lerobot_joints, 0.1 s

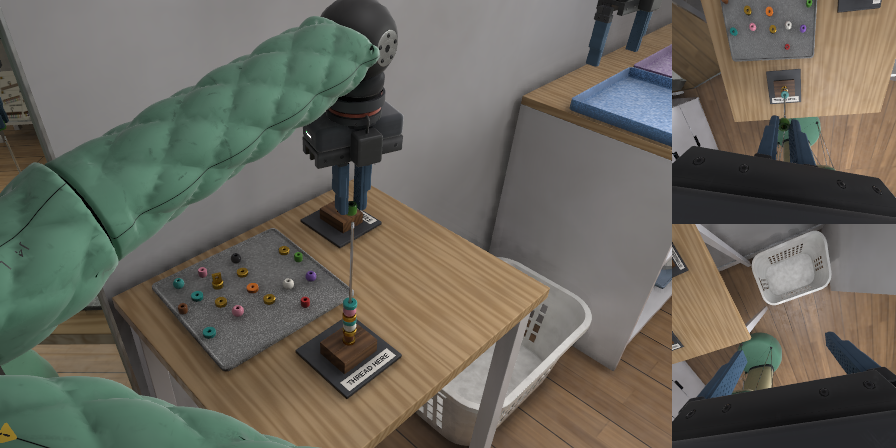R joints -10 122 27 113 -55 90 -146, 594 -441 363, 0 0 -100, 0 -100 0, 110. L joints 114 48 -87 122 115 -98 65, 579 144 295, 0 0 -100, -21 -98 0, 15. Torso joints 485. Base. Camera 106 528 712, 64 -49 -60, -60 -80 1
{"right_j1.pos": -9.5, "right_j2.pos": 122.4, "right_j3.pos": 27.2, "right_j4.pos": 112.8, "right_j5.pos": -54.8, "right_j6.pos": 90.3, "right_j7.pos": -146.3, "right_grip.pos": 100, "left_j1.pos": 114.4, "left_j2.pos": 47.7, "left_j3.pos": -87.3, "left_j4.pos": 122.3, "left_j5.pos": 114.7, "left_j6.pos": -98.3, "left_j7.pos": 64.8, "left_grip.pos": 14, "t1.pos": 485.2, "forward.pos": 0.0, "left.pos": 0.0, "turn_left.pos": 0.0}

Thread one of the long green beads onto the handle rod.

{"right_j1.pos": -9.5, "right_j2.pos": 122.4, "right_j3.pos": 27.2, "right_j4.pos": 112.9, "right_j5.pos": -54.8, "right_j6.pos": 90.3, "right_j7.pos": -146.3, "right_grip.pos": 100, "left_j1.pos": 113.8, "left_j2.pos": 47.7, "left_j3.pos": -87.4, "left_j4.pos": 123.1, "left_j5.pos": 114.3, "left_j6.pos": -97.6, "left_j7.pos": 65.4, "left_grip.pos": 12, "t1.pos": 485.4, "forward.pos": 0.0, "left.pos": 0.0, "turn_left.pos": 0.0}
